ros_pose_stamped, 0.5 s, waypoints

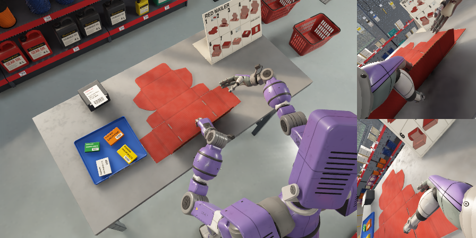R 669 -199 78, -1 97 -26, 78 -15 -60, 96, tips 15 -13 123, 21 106 124, 4 106 125, -12 107 121. L 514 18 29, 9 -1 -100, -98 18 -9, 52, tips 15 -13 125, 21 -80 126, 4 -80 125, -12 -81 121. Base. Camera 148 439 1235, 36 -25 -90, -46 -88 6
right_pose: {position: {x: 0.6688, y: -0.1993, z: 0.0783}, orientation: {x: -0.713, y: -0.347, z: -0.261, w: 0.551}}
right_gripper: {position: 0.0960}
right_thumb: {thumb_x: 0.0150, thumb_y: -0.0125, thumb_z: 0.1229}
right_index: {index_x: 0.0209, index_y: 0.1057, index_z: 0.1242}
right_middle: {middle_x: 0.0042, middle_y: 0.1060, middle_z: 0.1251}
right_ring: {ring_x: -0.0123, ring_y: 0.1068, ring_z: 0.1214}
left_pose: {position: {x: 0.5141, y: 0.0176, z: 0.0295}, orientation: {x: -0.638, y: 0.769, z: -0.034, w: 0.031}}
left_gripper: {position: 0.0522}
left_thumb: {thumb_x: 0.0154, thumb_y: -0.0131, thumb_z: 0.1249}
left_index: {index_x: 0.0212, index_y: -0.0804, index_z: 0.1256}
left_middle: {middle_x: 0.0042, middle_y: -0.0803, middle_z: 0.1255}
left_ring: {ring_x: -0.0123, ring_y: -0.0806, ring_z: 0.1215}
base: {forward: 0.0000, left: 0.0000, turn_left: 0.000}

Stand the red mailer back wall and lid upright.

right_pose: {position: {x: 0.6692, y: -0.1992, z: 0.0780}, orientation: {x: -0.713, y: -0.347, z: -0.261, w: 0.551}}
right_thumb: {thumb_x: 0.0148, thumb_y: -0.0126, thumb_z: 0.1228}
right_index: {index_x: 0.0213, index_y: 0.1061, index_z: 0.1237}
right_middle: {middle_x: 0.0043, middle_y: 0.1062, middle_z: 0.1251}
right_ring: {ring_x: -0.0123, ring_y: 0.1070, ring_z: 0.1214}
left_pose: {position: {x: 0.5386, y: 0.0181, z: 0.0294}, orientation: {x: -0.619, y: 0.784, z: -0.037, w: 0.030}}
left_gripper: {position: 0.0527}
left_index: {index_x: 0.0212, index_y: -0.0802, index_z: 0.1256}
left_middle: {middle_x: 0.0042, middle_y: -0.0795, middle_z: 0.1252}
left_ring: {ring_x: -0.0122, ring_y: -0.0799, ring_z: 0.1216}
base: {forward: -0.0199, left: -0.0289, turn_left: 0.050}
